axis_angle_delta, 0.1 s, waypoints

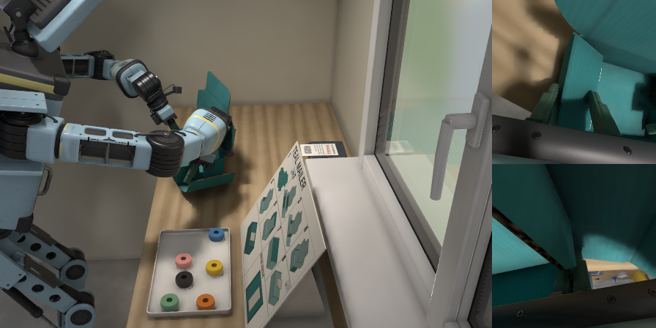R 478 -116 27, -53 -1 -85, 2 -100 0, 2. L 518 103 68, 41 -17 -90, 1 -98 19, 45. Base. Camera 152 -1449 876, 32 80 -51, 93 -38 -2

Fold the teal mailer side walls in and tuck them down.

right position: -0.3 0.0 -0.6; rotation: -0.14 0.99 0.08 2.6; gripper: 0.0
left position: 0.1 -0.1 -0.7; rotation: 0.76 -0.65 0.09 5.3; gripper: 4.5
base: 0.0 0.0 0.0
